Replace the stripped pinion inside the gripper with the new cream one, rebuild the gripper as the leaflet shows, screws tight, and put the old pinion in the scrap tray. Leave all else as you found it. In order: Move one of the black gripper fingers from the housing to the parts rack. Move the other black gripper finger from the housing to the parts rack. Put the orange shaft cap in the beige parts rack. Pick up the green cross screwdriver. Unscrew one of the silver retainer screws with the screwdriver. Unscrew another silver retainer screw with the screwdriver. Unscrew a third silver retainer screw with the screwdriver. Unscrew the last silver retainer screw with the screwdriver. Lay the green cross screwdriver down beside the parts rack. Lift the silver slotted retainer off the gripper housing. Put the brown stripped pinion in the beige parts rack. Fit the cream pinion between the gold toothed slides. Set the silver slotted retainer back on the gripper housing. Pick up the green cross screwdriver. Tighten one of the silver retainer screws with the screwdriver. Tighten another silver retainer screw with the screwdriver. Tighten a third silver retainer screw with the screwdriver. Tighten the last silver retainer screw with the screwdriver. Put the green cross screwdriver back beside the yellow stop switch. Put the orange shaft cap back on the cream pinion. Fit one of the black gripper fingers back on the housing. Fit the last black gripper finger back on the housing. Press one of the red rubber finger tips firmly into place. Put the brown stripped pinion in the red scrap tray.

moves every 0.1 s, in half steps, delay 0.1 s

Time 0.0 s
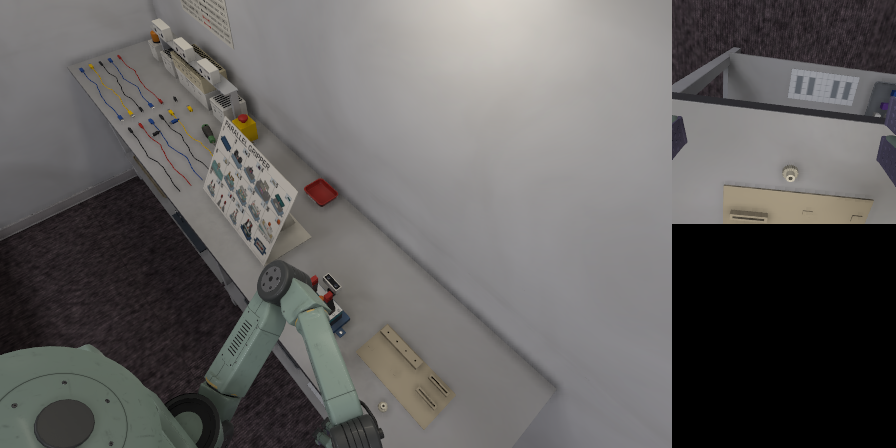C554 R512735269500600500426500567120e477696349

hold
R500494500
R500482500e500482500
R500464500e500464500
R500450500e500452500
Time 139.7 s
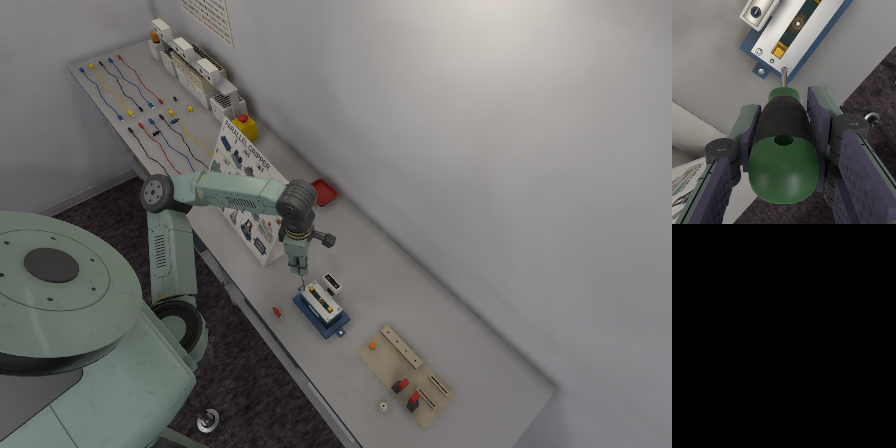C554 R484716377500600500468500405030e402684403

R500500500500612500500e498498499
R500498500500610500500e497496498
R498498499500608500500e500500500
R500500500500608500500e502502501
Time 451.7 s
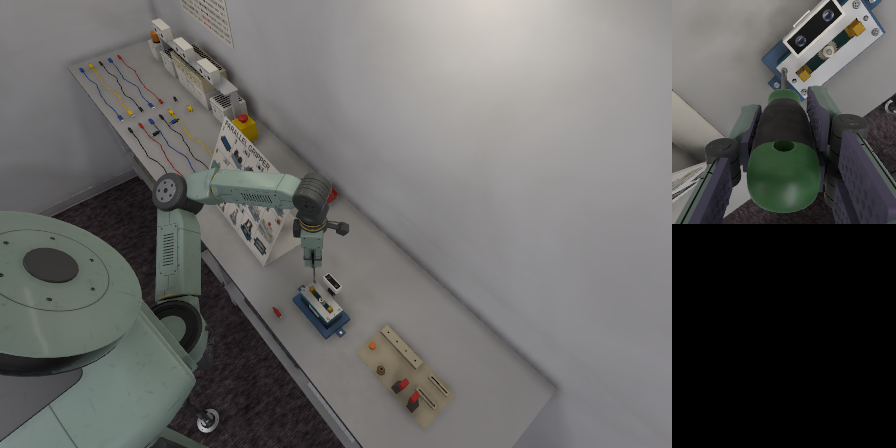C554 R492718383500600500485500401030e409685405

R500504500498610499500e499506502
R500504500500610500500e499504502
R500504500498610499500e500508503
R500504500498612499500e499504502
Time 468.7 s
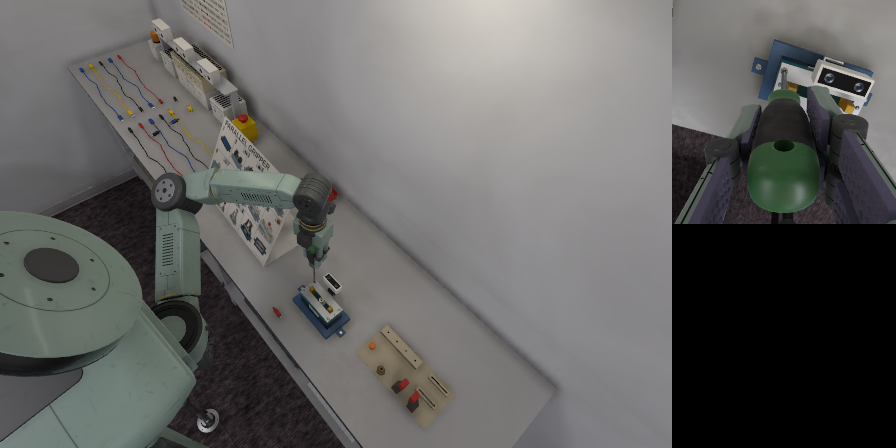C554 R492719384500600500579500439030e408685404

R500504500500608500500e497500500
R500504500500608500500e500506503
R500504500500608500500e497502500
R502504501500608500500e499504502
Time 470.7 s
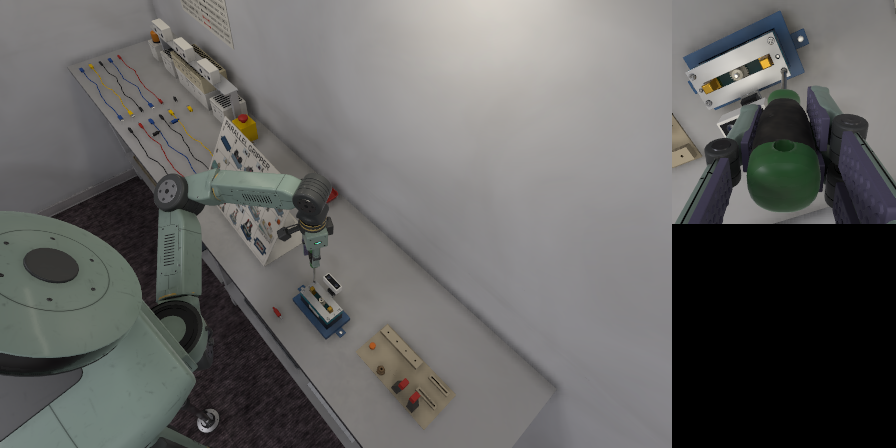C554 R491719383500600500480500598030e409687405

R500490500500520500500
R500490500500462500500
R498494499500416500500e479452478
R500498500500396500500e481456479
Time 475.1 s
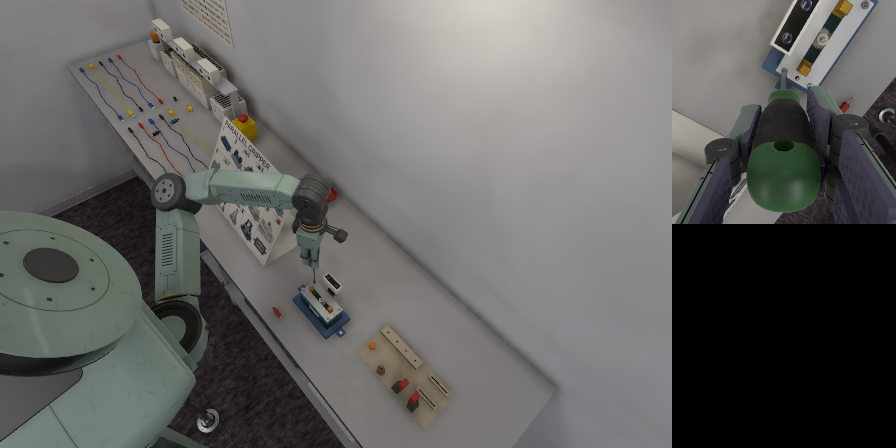C554 R491719383500600500458500409030e408685404

R500504500500608500500e500500500
R500504500500608500500e499504502
R499504502500610500500e497502500
R500504503500608500500e498498499
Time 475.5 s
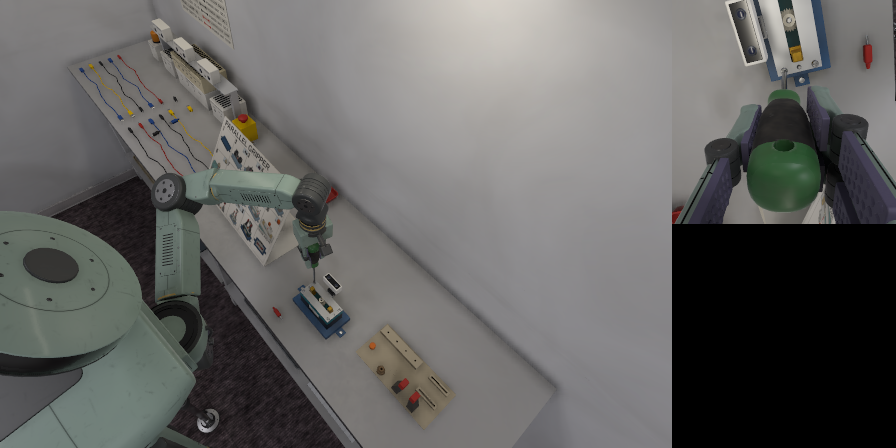C554 R491719383500600500407500464030e408685404

R500504503500608500500e500506503
R500504500501608498500e500500500
R500504500501608498500e500502500
R500504500501606498500e500502500
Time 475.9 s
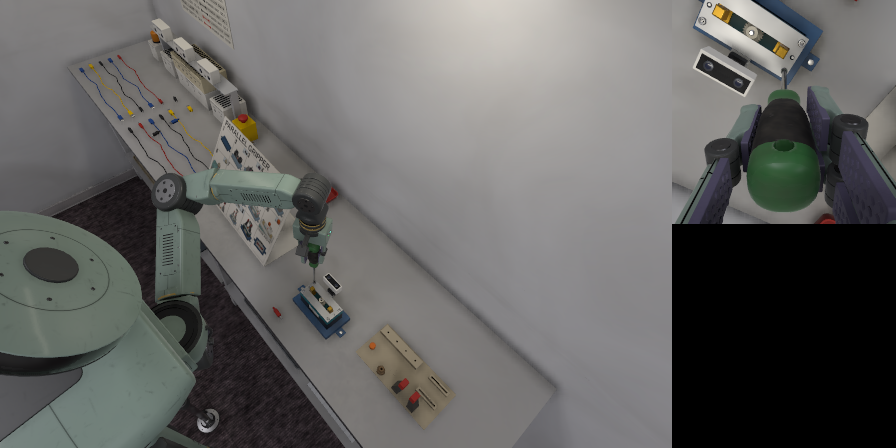C554 R491719383500600499408500539030e408686405

R502504501500610500500e500500500
R502504501500608500500e503506502
R500504500501608498500e507520507
R500502500501602498500e502510504
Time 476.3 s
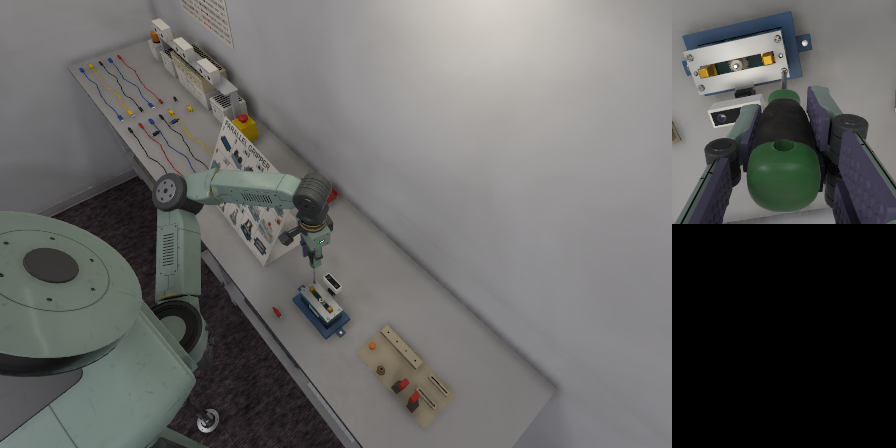C554 R491719383500600500461500592030e408686405

R500496500500566500500
R500490500500518500500
R500490500501462498500e489472487
R499494502500416500500e482458480
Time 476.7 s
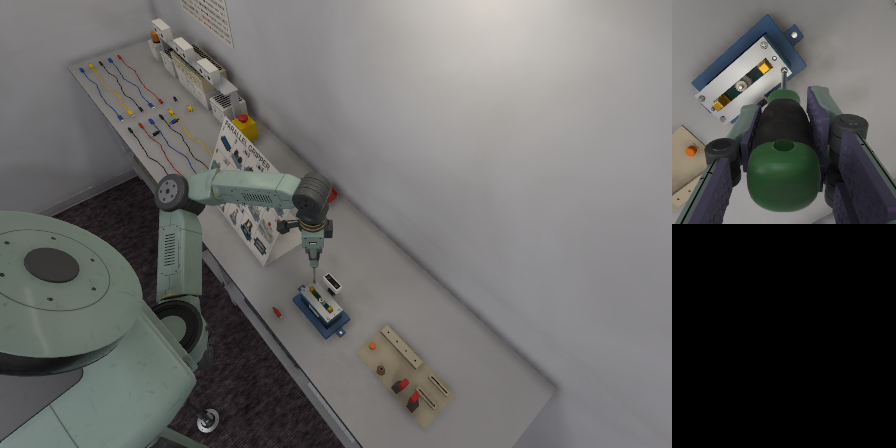C554 R491718383500600500495500600030e409687405

R498498499500394500500
R500500500500390500500
R500500500500388500500e487472484
R500498500500390500500e493492495
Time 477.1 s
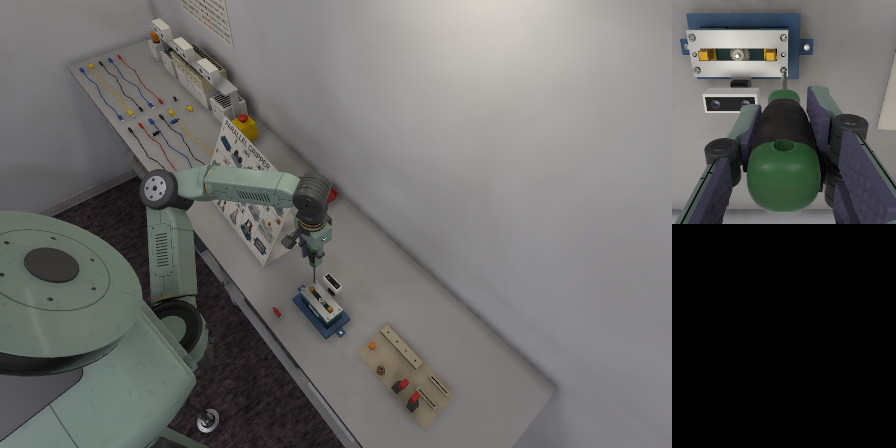C554 R491718383500600500428500569030e405677400

R500500500498390499500e499502502
R500500500500388500500e502506504
R500500500500392500500e498500499
R500500500500390500500e500496497
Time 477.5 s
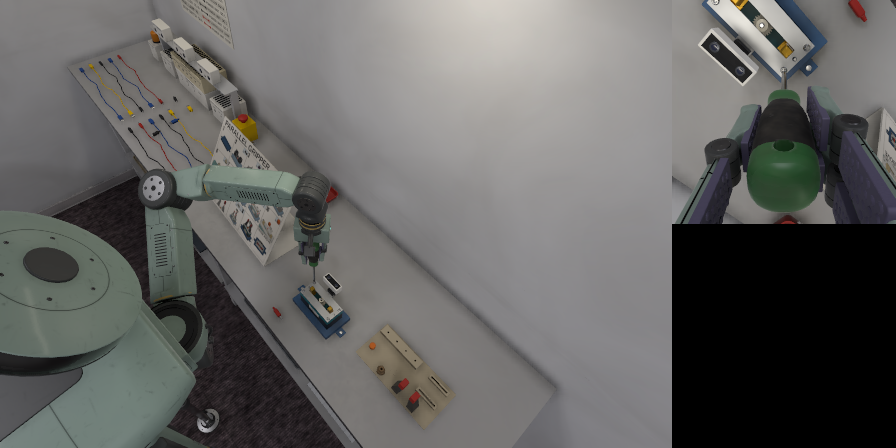C554 R491718383500600500400500497030e405677400

R500500500500390500500e500504503
R500500500500388500500e500498500
R500500500500390500500e500496497
R500498500500390500500e502502501
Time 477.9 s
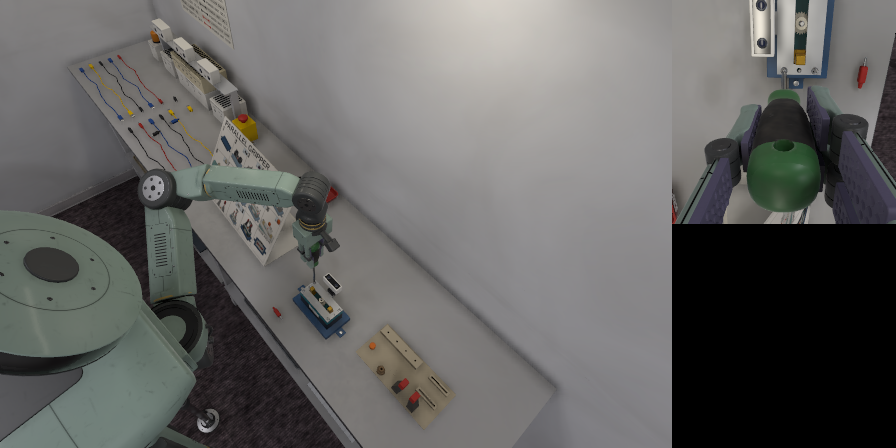C554 R491718383500600500432500427030e405677400

R500500500500390500500e504510505
R500500500500392500500e500496497
R500500500500390500500e500496497
R498498499500388500500e502502501
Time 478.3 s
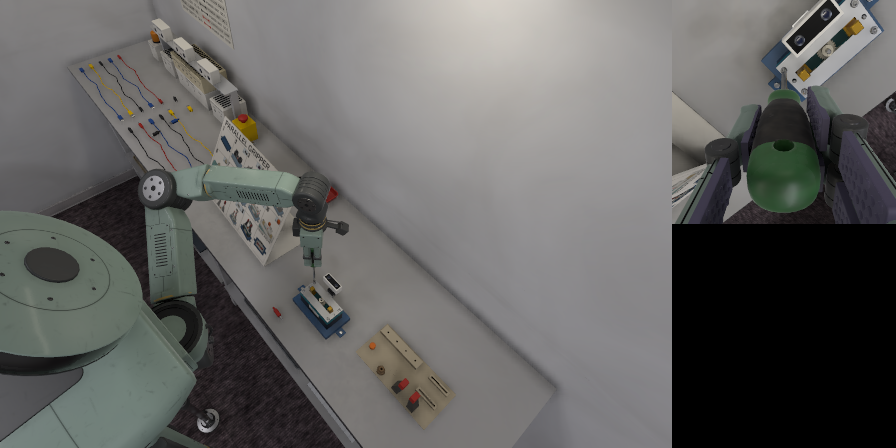C554 R491718383500600500503500400030e405677400

R500500500500388500500e498498499
R500500500500390500500e501496498
R500498500500390500500e502502501
R500500500500390500500e502502501
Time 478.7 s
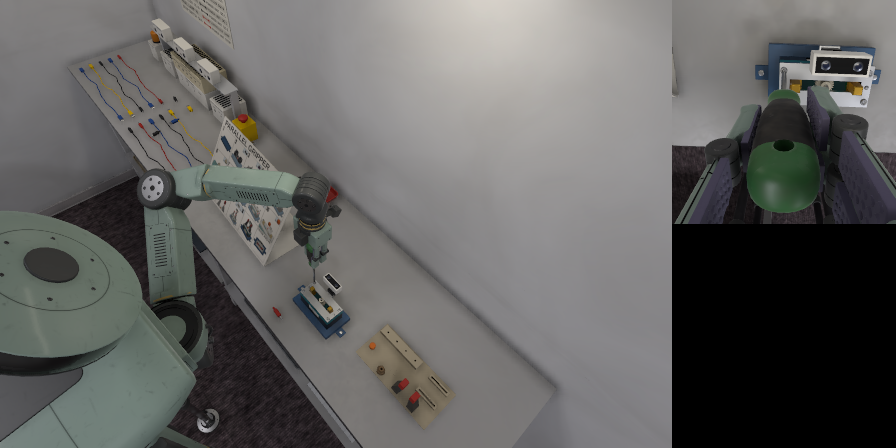C554 R491718383500600500574500433030e404676400

R500500500499388502500e500496497
R500500500499396502500e500498500
R500504500500436500500
R500510500500474500500
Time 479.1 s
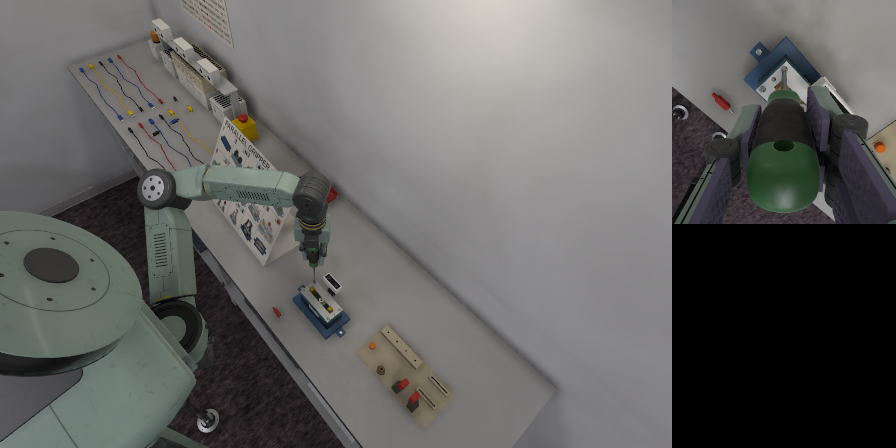C554 R491718383500600500600500501030e405676400

R500508500
hold
hold
R500504500500516500500
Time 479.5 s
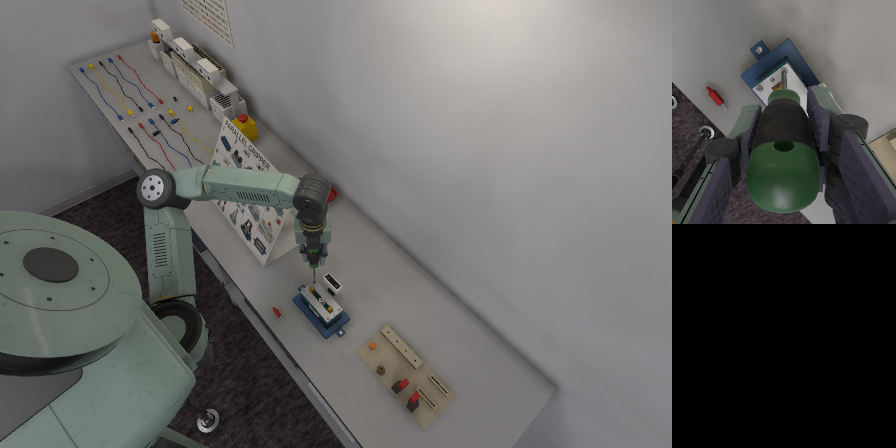C554 R491719383500600500600500506030e404676400

R500504500500536500500e507528515
R502504501500566500500
R502504501498592499500
R499504502498604499500e512536518
